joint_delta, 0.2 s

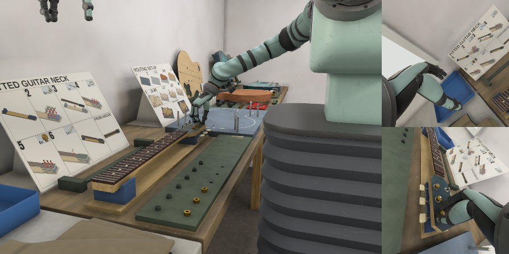R joints 31 73 -56 88 117 -39 -37, 440 -364 58, 0 0 -100, 67 74 0, 9, tips 12 28 105, 21 48 105, 6 51 106. L joints 77 75 -53 110 101 -95 82, 501 254 389, 0 0 -100, -100 0 0, 70, tips 12 2 105, 18 -80 105, 3 -81 105. Torso joints 385. Base. Camera 77 774 329, 32 -92 -24, -94 -33 0

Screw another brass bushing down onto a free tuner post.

R525531431562272612802497t501503499i500500500m500499500 L500499500499499500500500t500500500i500500500m500500500 B500500500
